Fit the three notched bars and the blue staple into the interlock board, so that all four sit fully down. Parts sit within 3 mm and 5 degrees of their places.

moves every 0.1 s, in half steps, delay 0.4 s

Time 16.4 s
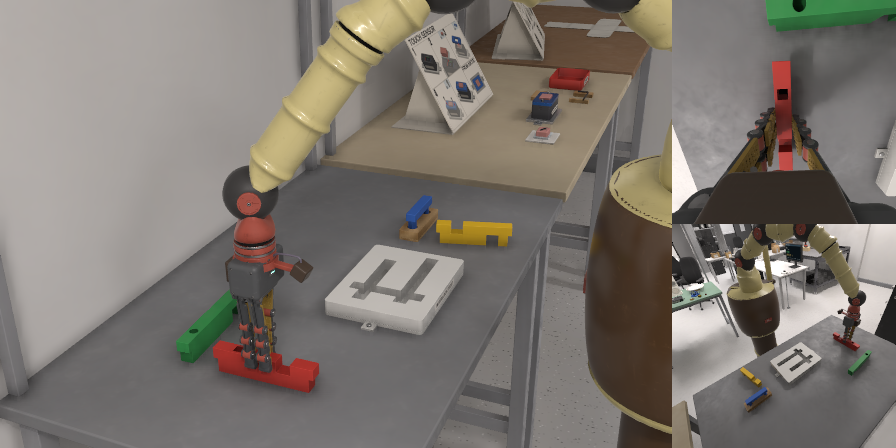C525 R463687540501600500540500591023e536540541

R522458531500526500500
R527468542500532500500
R532476546500534500500
R535482546499534498500
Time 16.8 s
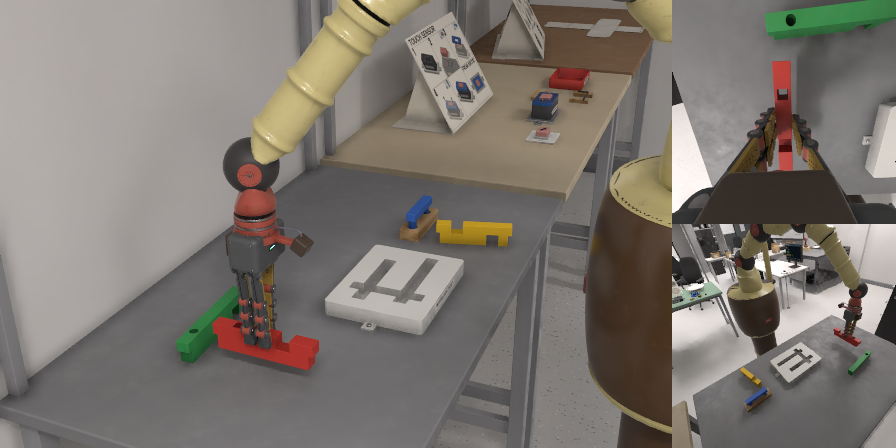C525 R464677541500600500544500590023e539533542

R535486546499532498500
R535488546502532499500
R536490548502534499500
R537492545500534500500
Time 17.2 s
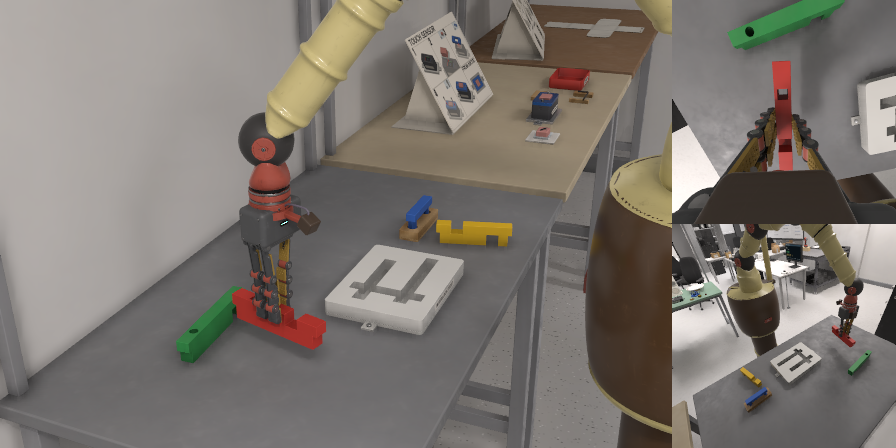C525 R471671551500600499567500575023e544525548

R535494546500532500500
R534494549502532499500
R534494549502534499500
R536496548500534500500
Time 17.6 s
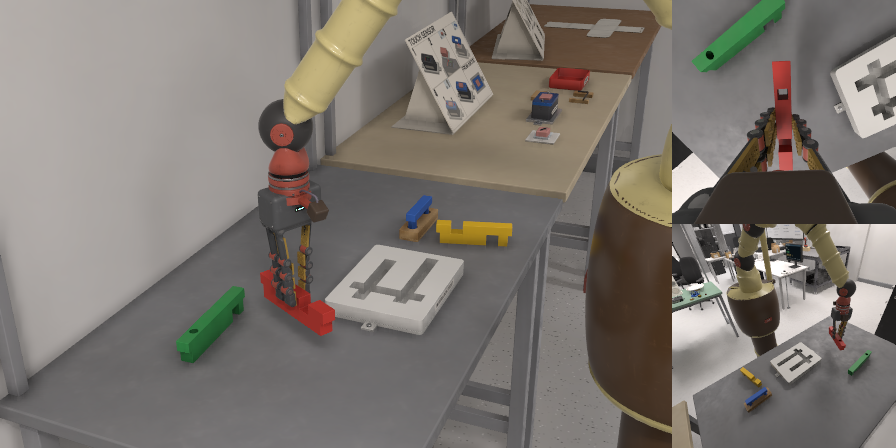C525 R478670561500600499583500556023e548521554

R537496545500534500500
R535494546500532500500
R533496547500532500500
R536500548500534500500
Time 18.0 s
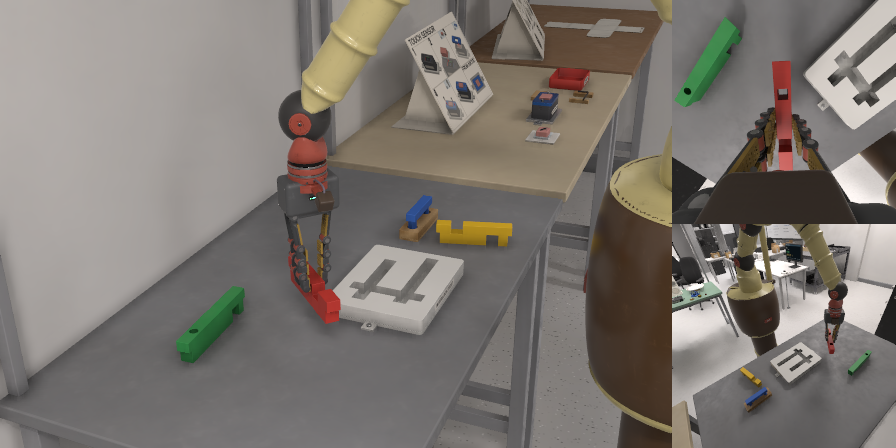C525 R484670570501600500593500536023e550518558

R536500548502534499500
R536500548502532499500
R536502548500532500500
R538504547500534500500
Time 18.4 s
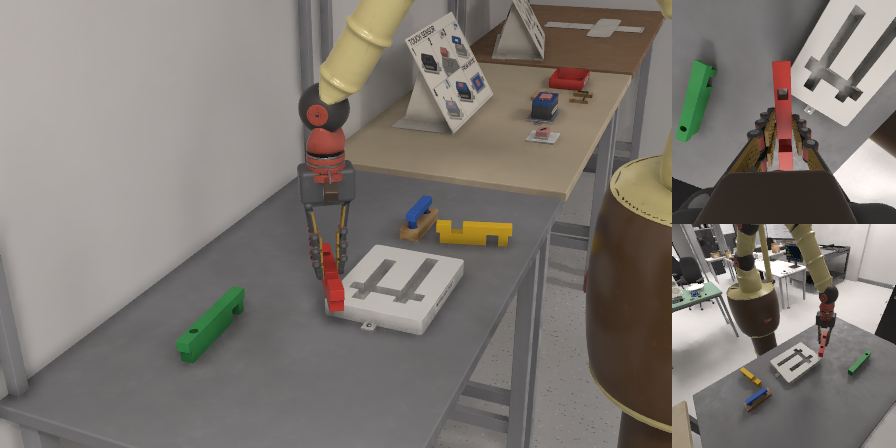C525 R492670582500600499600500508023e554516566

R535504546500534500500
R533506547502532499500
R532510546502532499500
R533514543500528500500
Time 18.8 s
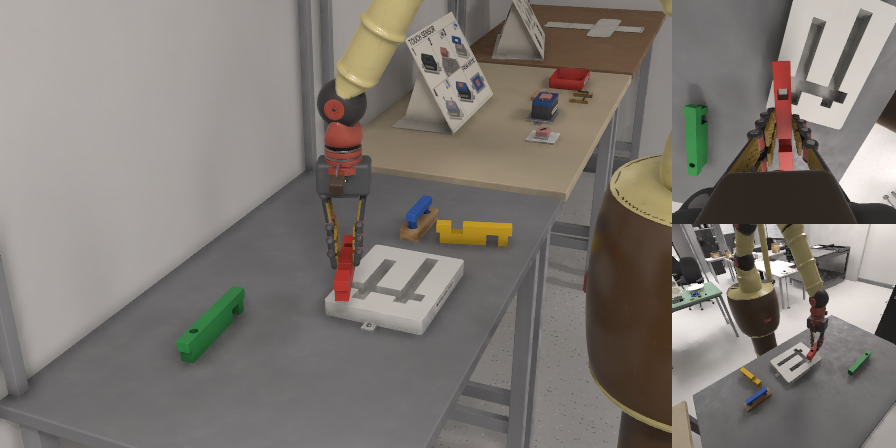C525 R499671591500600499599500486023e556515570

R532520541500516500500
R531524540
R525520531
R517514522
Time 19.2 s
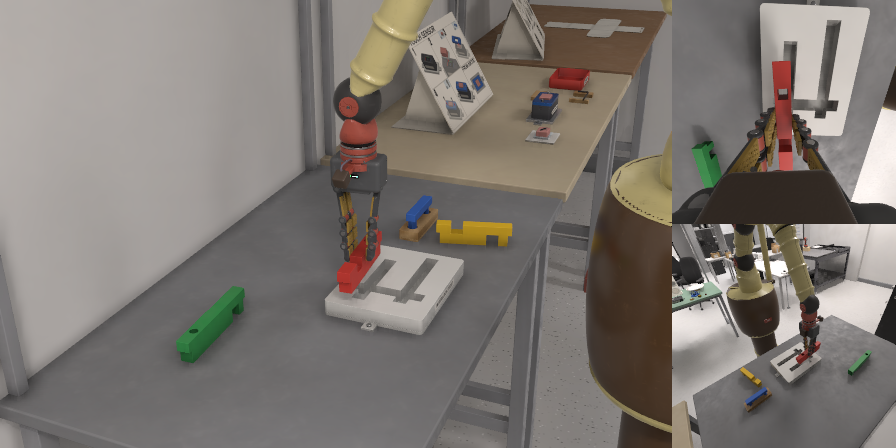C525 R505674601500600499593499462023e559516577

R509504511
hold
hold
R503496501500502500500
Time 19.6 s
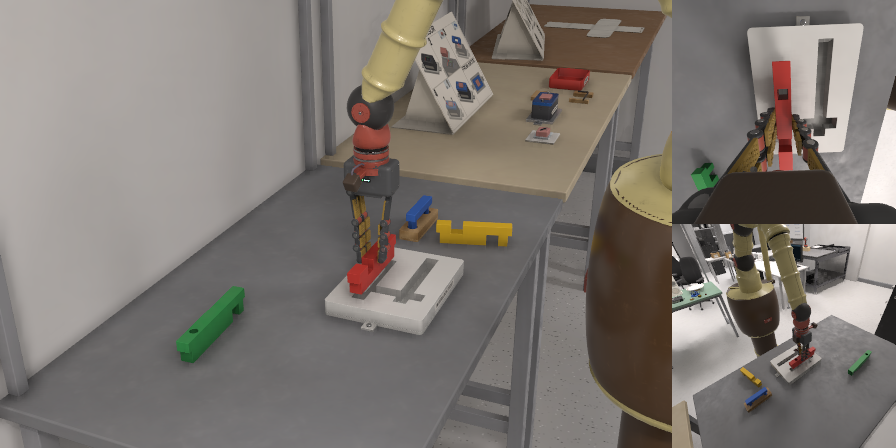C525 R511679609500600499591499458023e560519583

hold
hold
hold
hold
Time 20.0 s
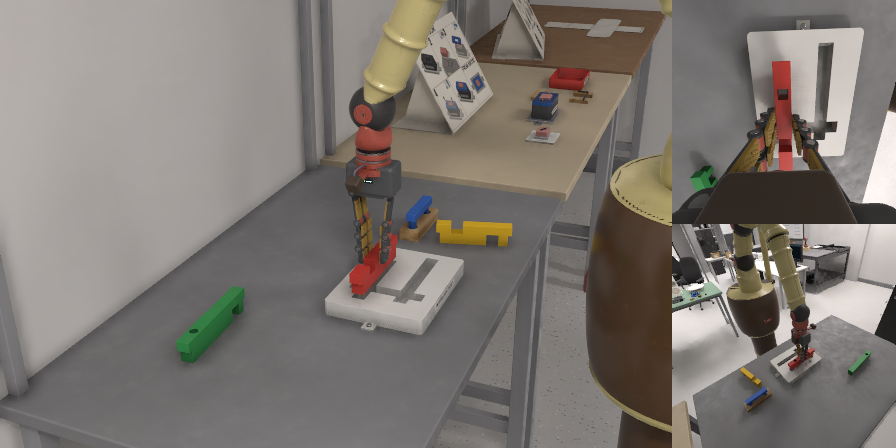C525 R512680609500600499591499458023e560520584

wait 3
R503500501
R504504502
R504506502
R504506502501498502500
hold
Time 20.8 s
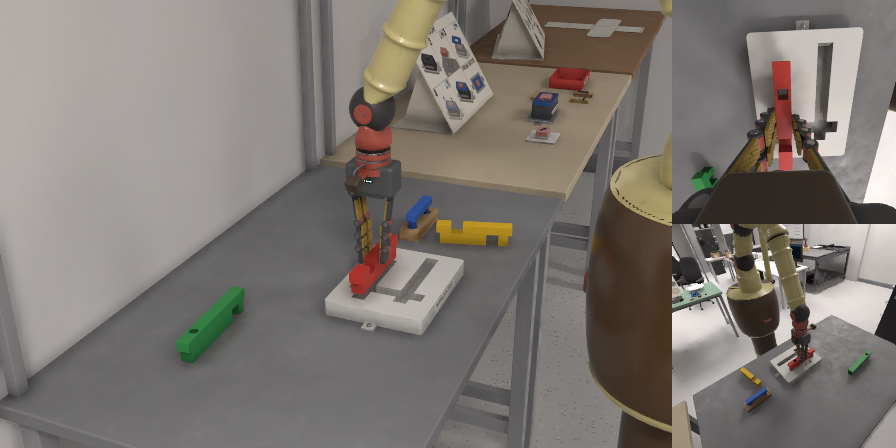C525 R511680610500600499591499458023e560520584

hold
hold
hold
hold
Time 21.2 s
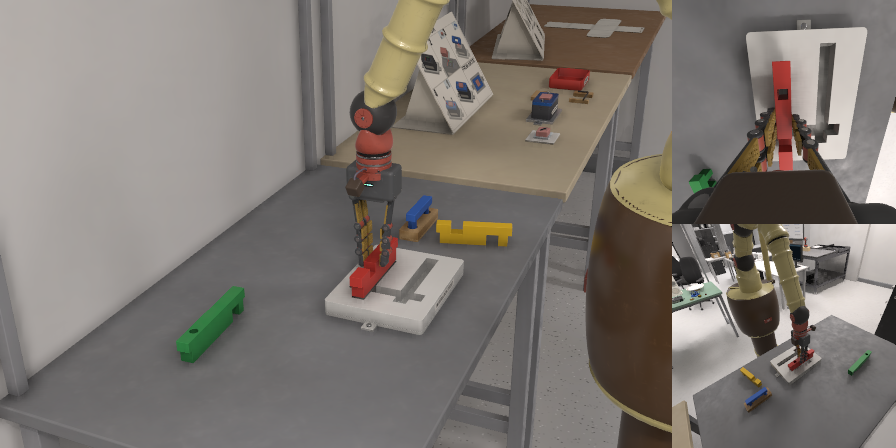C525 R512682610500600499591500458023e560521585

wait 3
R501498502
hold
hold
R503498501
hold
hold
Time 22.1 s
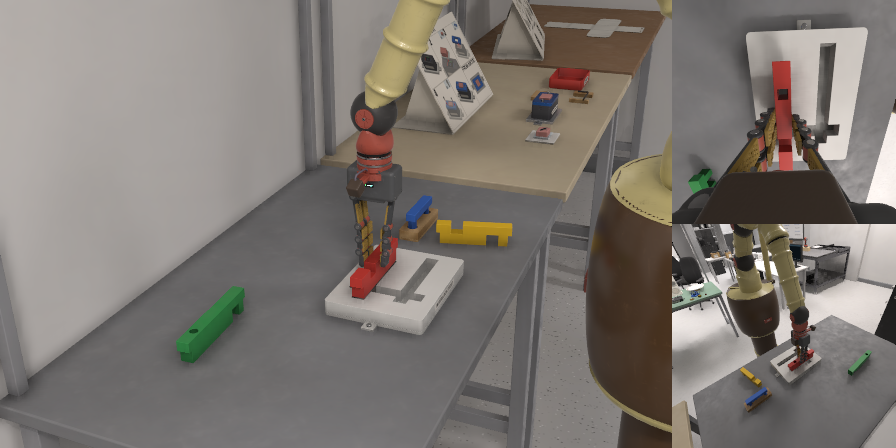C525 R512682610500600500591500458023e559521585

hold
hold
hold
hold
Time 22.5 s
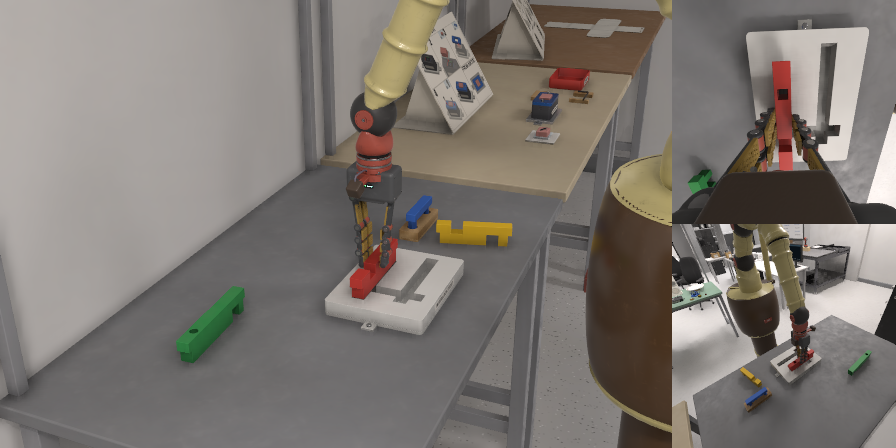C525 R512682610500600500591500458023e559522585

hold
R503496501500502500500
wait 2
R503498501
R503502501
R502502499
R502502499
R503504501
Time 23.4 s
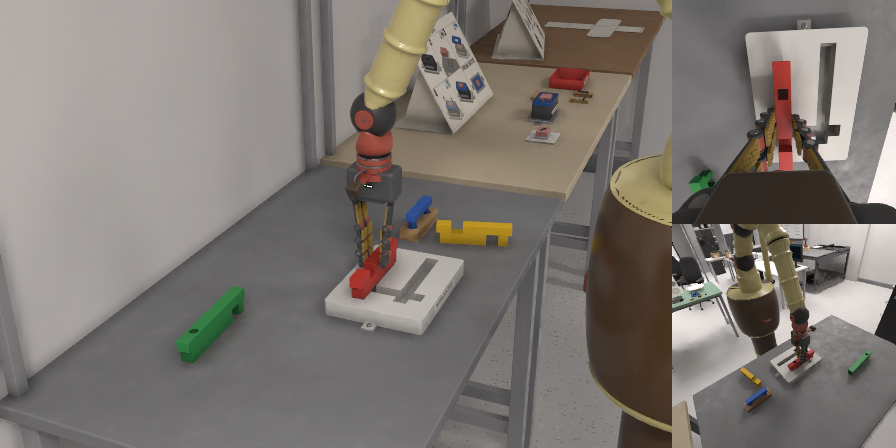C525 R512682610500600500591500458023e559522585

hold
hold
hold
hold
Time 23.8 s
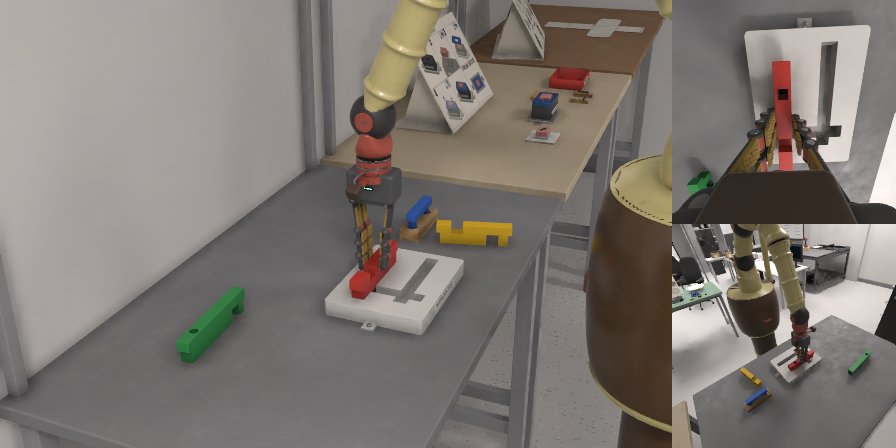C525 R512684610500600500591500458023e559523585

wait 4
R503498501
R503500501
R503502501
R502504499
R503506498
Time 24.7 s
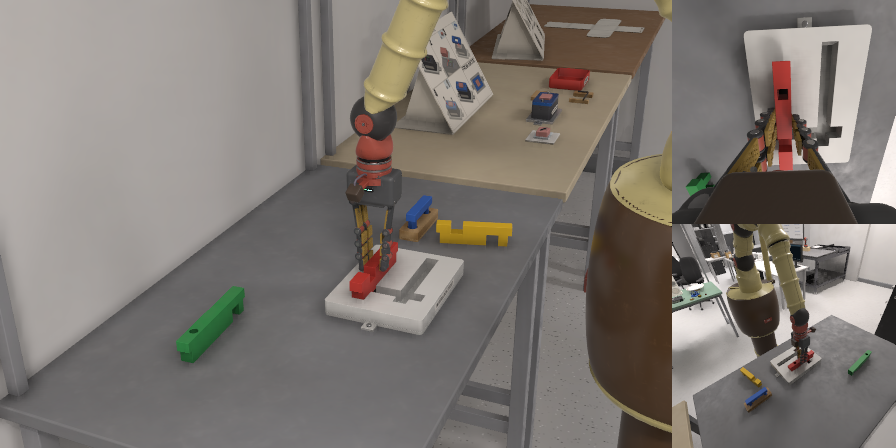C525 R512684610500600500591500458023e559523585

R504506499
R503504501
R503504501
R503506501
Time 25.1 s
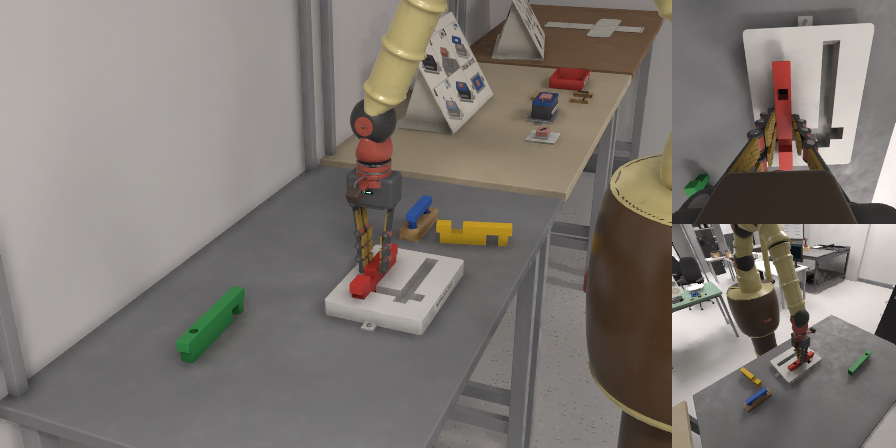C525 R512686610500600500591500458023e558525585

R503506501
R503502501
R503500501
hold
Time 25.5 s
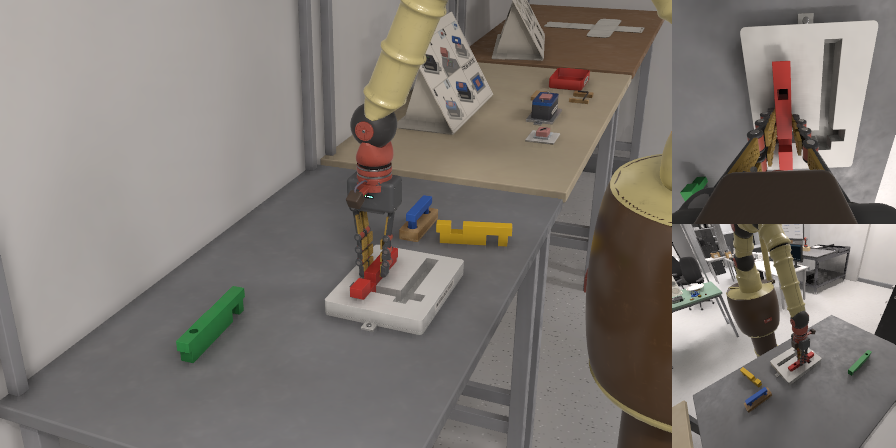C525 R512688610500600500591500458023e557526586

hold
hold
hold
hold
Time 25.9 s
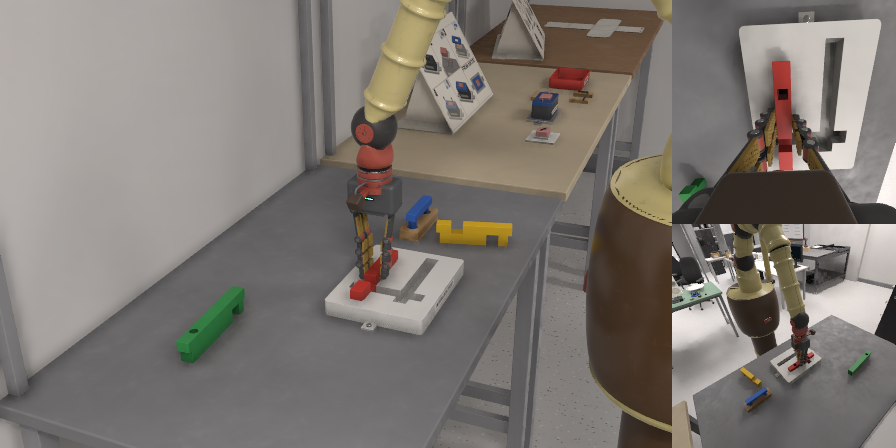C525 R512688610500600499591500458023e557527586

hold
hold
R503504501
R503506501
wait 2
R502504499
R502500499
R503496501
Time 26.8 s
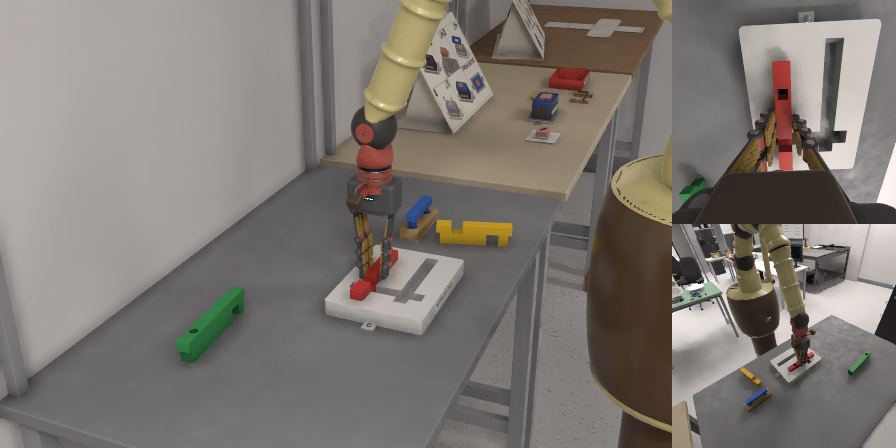C525 R512688610500600499591500458023e557527586

R504492499
hold
R503492501
hold
hold
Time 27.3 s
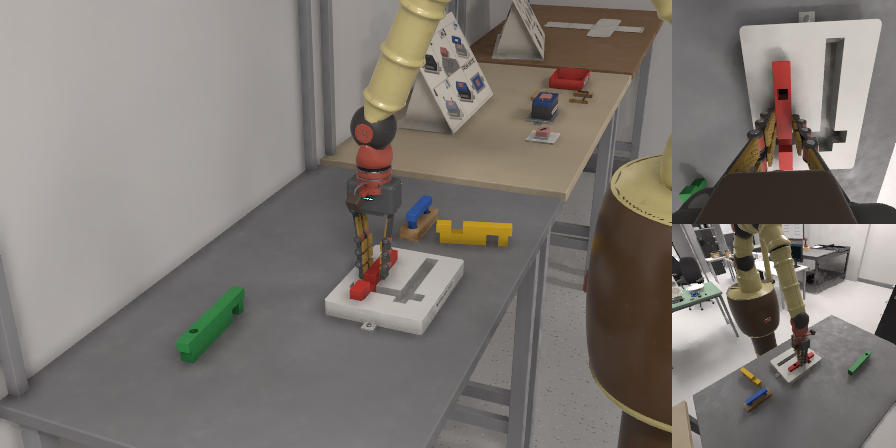C525 R512688610500600499591500458023e557527586

hold
hold
hold
hold
hold
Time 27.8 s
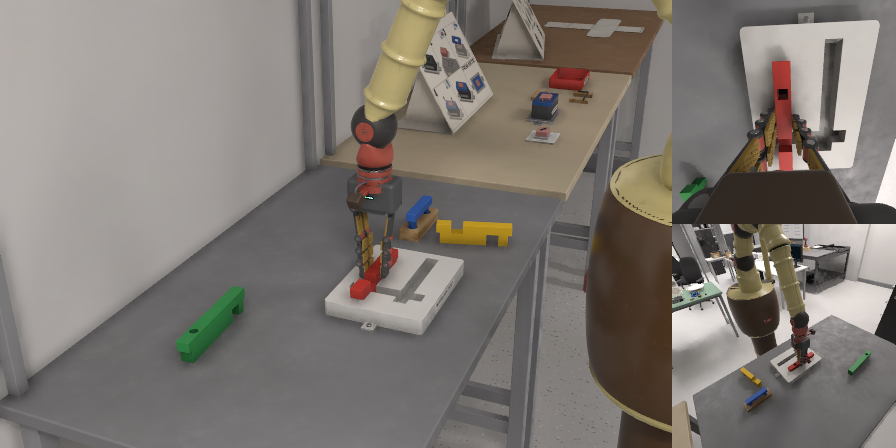C525 R512688610500600500591500458023e557526586

R502498499
R502502499
hold
R503500501
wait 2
R504500499500500500520
hold
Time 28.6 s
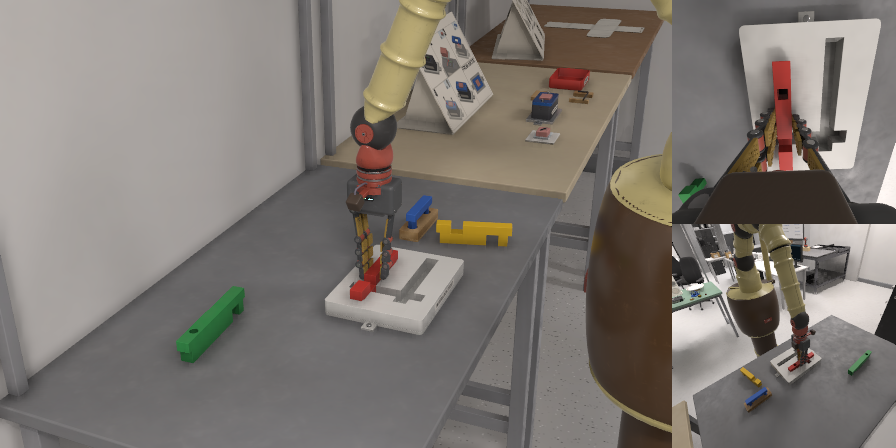C525 R512688610500600500591500458023e557527586

hold
hold
hold
hold
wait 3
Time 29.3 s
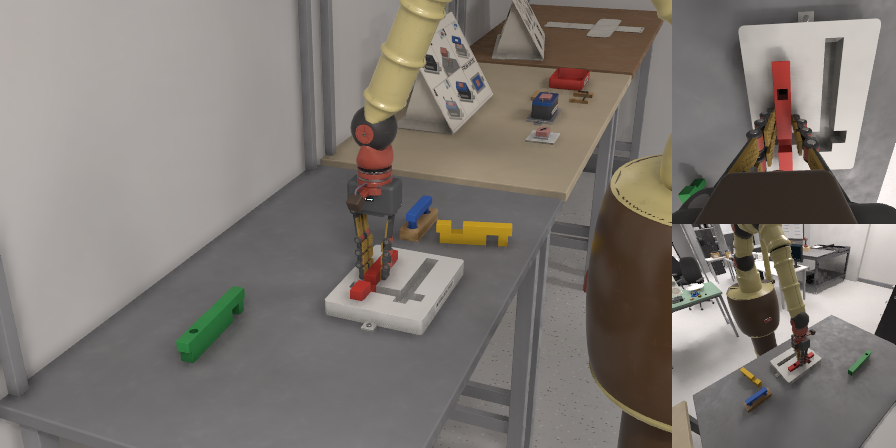C525 R512689610500600500591500458027e557527586

hold
R503484501
R503470501
R500454500
R504446499
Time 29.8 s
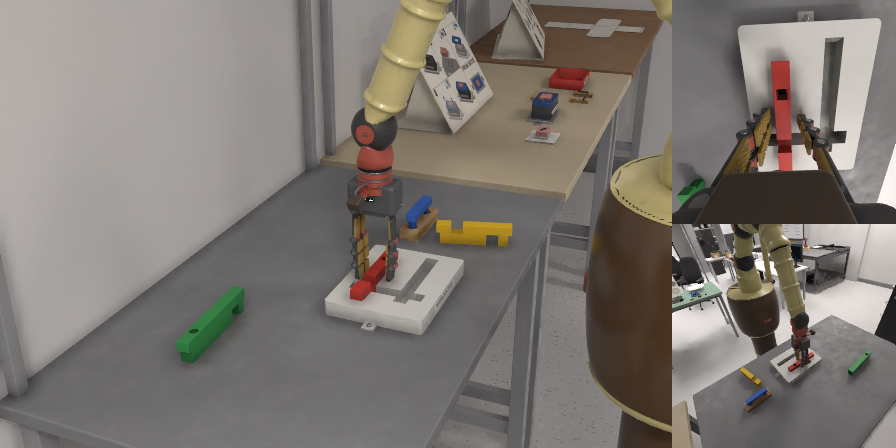C525 R512689610500600500591500458043e557527586

R513444508500506500500
R522450519500512500500
R533464529497520499500
R539474534497528499500
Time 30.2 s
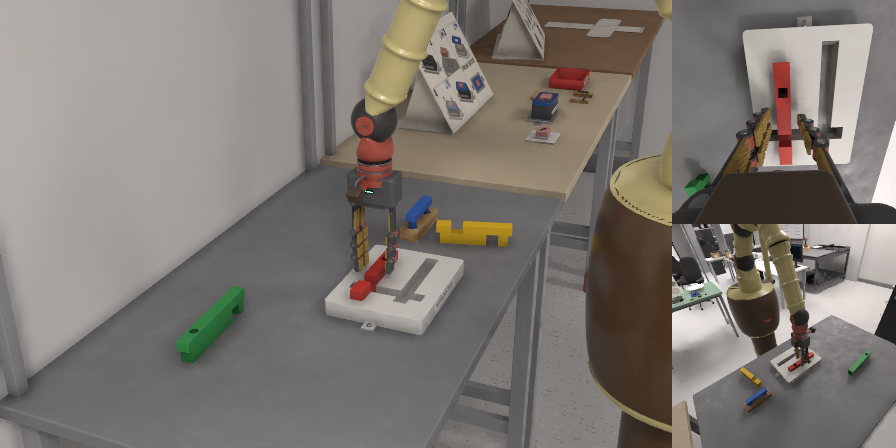C525 R512682610500600500591500458043e560520584

R544484538499532498500
R543486541502532499500
R545492540502532499500
R544492538500532500500
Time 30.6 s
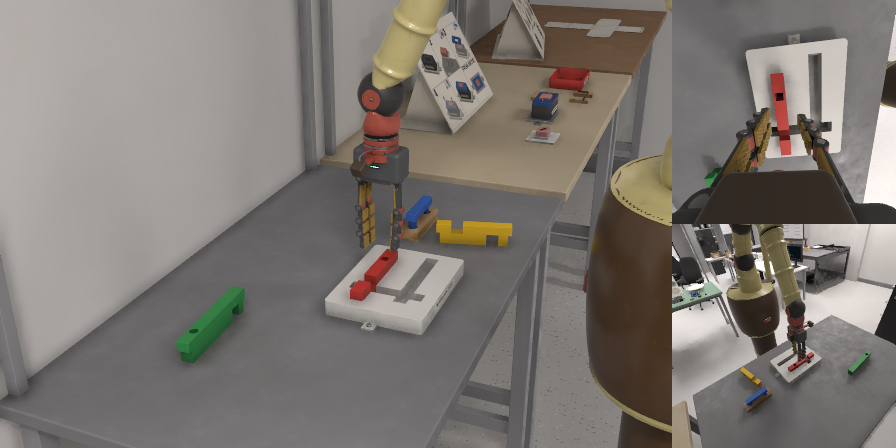C525 R516673613499600500587500450043e565515585

R544494538500532500500
R545494540500532500500
R545498540502532499500
R542498539502532499500
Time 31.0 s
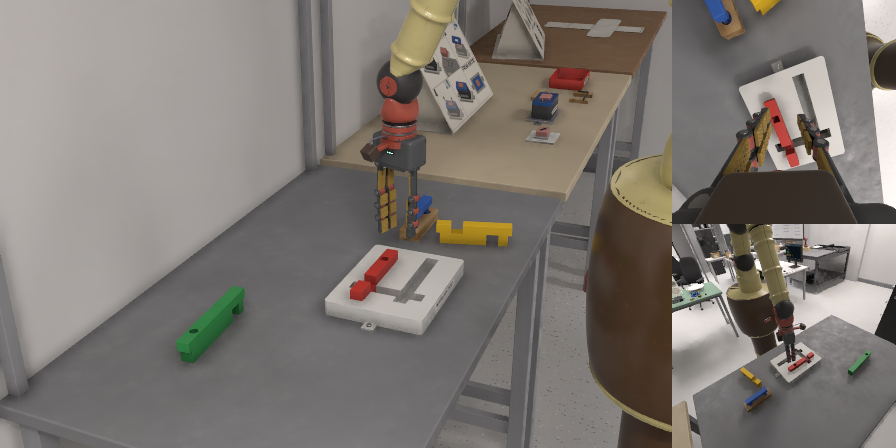C525 R526671623500600499570500428043e572512591

R544498538500532500500
R544498538500532500500
R546498537502532499500
R544500538502532499500
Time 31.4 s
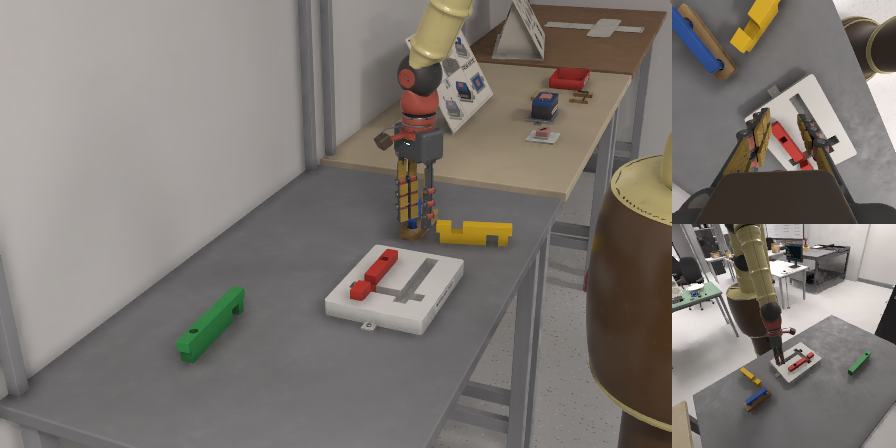C525 R536671632499600499550500414043e577511597

R543500537502530499500
R543502537502530499500
R545504535500532500500
R545506535500532500500
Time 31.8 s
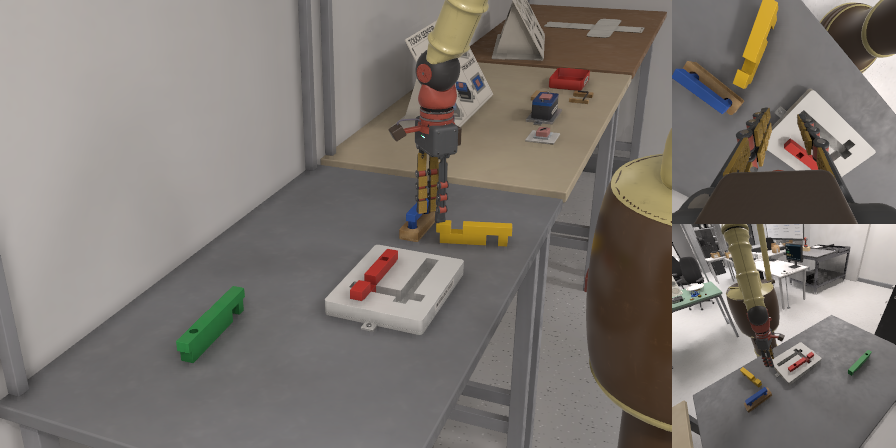C525 R545671641499600499528500404043e583511602

R543508536502532499500
R540512536502530499500
R538518533502524499500
R535524528502516499500
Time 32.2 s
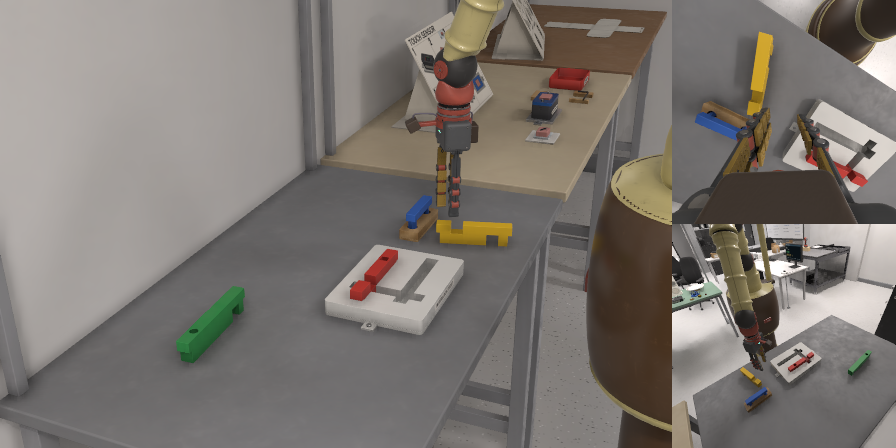C525 R555672649499600499504499400043e588512608

R528524520
R520516516
R509506506
hold
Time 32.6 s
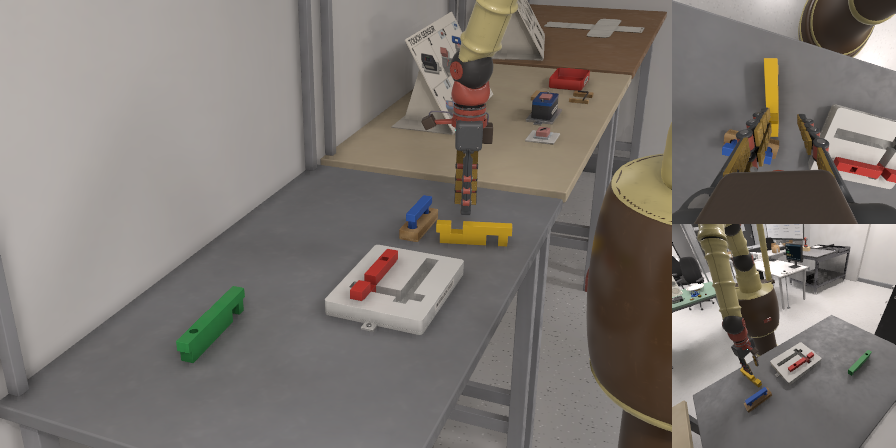C525 R562676656499600500485500401043e591515613

R502496496
hold
hold
hold
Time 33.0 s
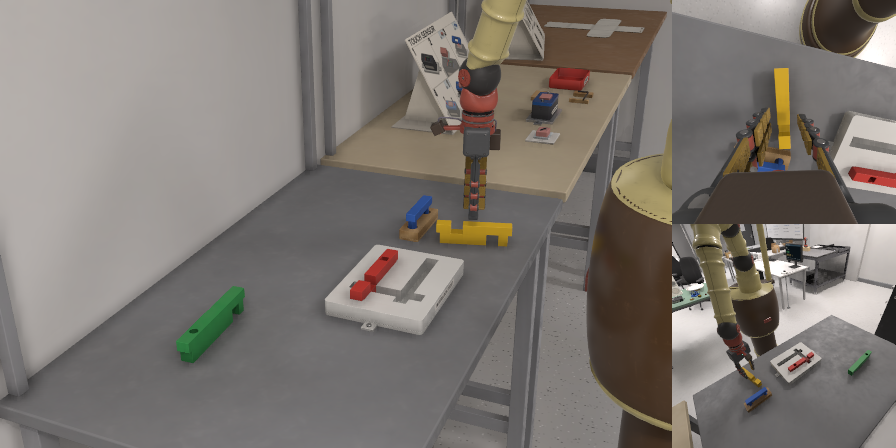C525 R566680660500600500482500402043e593518616

R501496497
R499496496
hold
hold
hold
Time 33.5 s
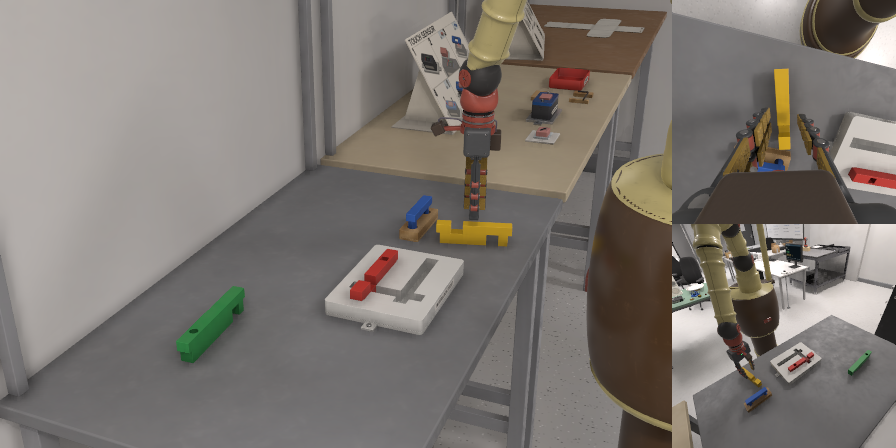C525 R567680660500600500483500402043e593518616

hold
hold
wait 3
R501502497
R502510499
